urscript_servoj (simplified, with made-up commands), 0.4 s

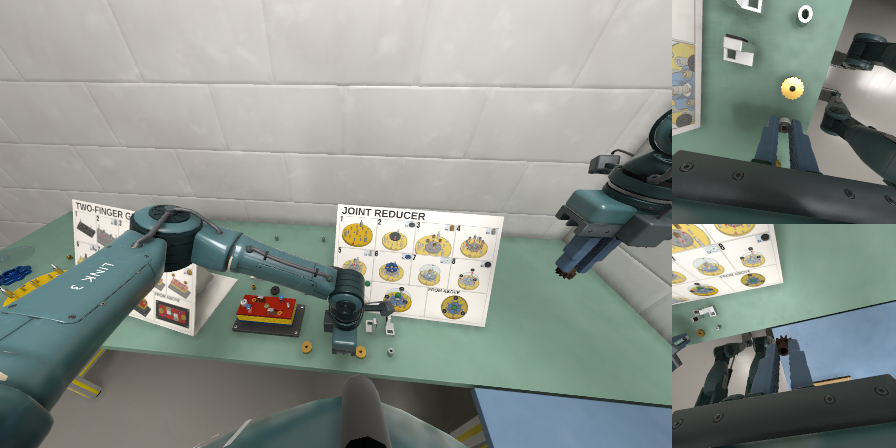R joints 106 73 -89 112 -80 104 -140, 391 -349 327, -1 -1 -100, 0 -100 1, 13. L joints 80 14 -112 101 74 -69 1, 359 8 47, 0 0 -100, -100 1 0, 14. Torso joints 456. Base. Head 5 38. Camera 115 8 597, 78 7 -62, 9 -100 0
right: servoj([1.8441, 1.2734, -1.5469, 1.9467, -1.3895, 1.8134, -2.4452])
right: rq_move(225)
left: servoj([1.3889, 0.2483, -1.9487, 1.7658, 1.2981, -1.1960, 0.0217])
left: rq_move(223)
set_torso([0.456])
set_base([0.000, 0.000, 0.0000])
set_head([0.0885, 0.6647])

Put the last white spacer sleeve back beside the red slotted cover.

right: servoj([1.8451, 1.2718, -1.5463, 1.9458, -1.3888, 1.8147, -2.4444])
right: rq_move(255)
left: servoj([1.5169, 0.4072, -1.8672, 1.8914, 1.4215, -1.2845, -0.0679])
left: rq_move(255)
set_base([0.000, 0.000, 0.0001])
